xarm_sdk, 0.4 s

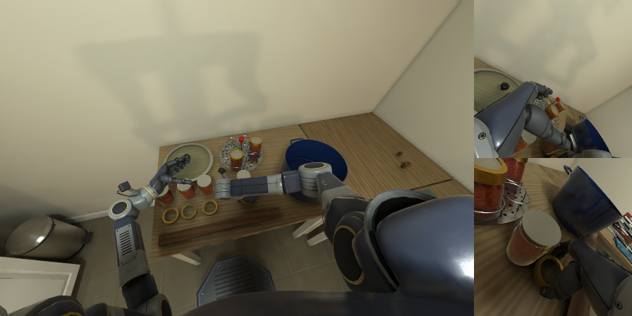R 407 -141 22, 0 0 -100, 21 -98 0, 63, tips 15 7 125, 24 85 125, 6 85 125, -9 40 59, -21 40 53. L 480 90 235, 3 -100 -7, -100 -3 0, 96, tips 15 12 123, 21 -105 124, 4 -106 125, -13 -107 121, -28 -103 103. Base. Camera 106 -17 743, 60 -14 -79, -23 -97 0
right.set_servo_cartesian([406.8, -140.8, 21.7, -179.8, -0.1, 12.2])
right.set_gripper_position(561)
right.move_thumb(14.9, 6.8, 124.6)
right.move_index(23.7, 85.0, 125.3)
right.move_middle(5.5, 85.3, 125.1)
right.move_ring(-9.4, 40.2, 58.5)
right.move_little(-21.1, 39.5, 53.3)
left.set_servo_cartesian([479.8, 89.9, 235.4, 178.3, -86.1, -86.3])
left.set_gripper_position(850)
left.move_thumb(15.4, 12.3, 123.0)
left.move_index(20.7, -105.4, 124.3)
left.move_middle(3.5, -105.9, 125.4)
left.move_ring(-12.7, -107.1, 121.3)
left.move_little(-27.6, -103.0, 103.0)
base.move(0.0, 0.0, 0.0)

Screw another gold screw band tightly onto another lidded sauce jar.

right.set_servo_cartesian([408.3, -139.9, 87.7, -179.8, -0.1, 12.2])
right.set_gripper_position(432)
right.move_thumb(17.2, 43.3, 118.4)
right.move_index(22.0, 64.9, 123.0)
right.move_middle(5.7, 67.3, 121.8)
right.move_ring(-10.4, 41.3, 57.2)
right.move_little(-21.1, 40.4, 51.9)
left.move_thumb(15.5, 12.3, 123.1)
left.move_index(20.7, -105.5, 124.5)
left.move_middle(3.6, -105.6, 124.8)
left.move_ring(-12.8, -107.0, 121.3)
left.move_little(-27.9, -104.8, 102.5)
base.move(0.1, -0.1, 0.0)
